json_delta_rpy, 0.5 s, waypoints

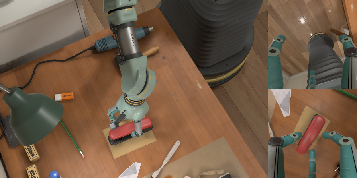R 496 -632 72, 5 -18 -98, -100 5 -6, 62, tips 0 -40 146, 33 19 146, -34 20 147. L 449 -60 269, 0 0 -100, 0 -100 0, 142, tips 0 82 147, 71 -41 147, -71 -41 147. Camera 892 -768 1215, -39 16 -91, 44 89 -3

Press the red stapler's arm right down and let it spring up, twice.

{"right": {"position": {"x": 1.5, "y": -13.3, "z": 20.9}, "rotation": {"roll": -0.3, "pitch": -1.9, "yaw": 0.1}, "grip": 0.33, "thumb": {"thumb_x": 0.0, "thumb_y": 9.1, "thumb_z": 0.2}, "index": {"index_x": -6.1, "index_y": -3.6, "index_z": 0.0}, "middle": {"middle_x": 8.0, "middle_y": -4.6, "middle_z": 0.0}}, "left": {"position": {"x": -0.3, "y": 0.3, "z": 0.2}, "rotation": {"roll": -0.1, "pitch": -0.1, "yaw": 0.0}}}
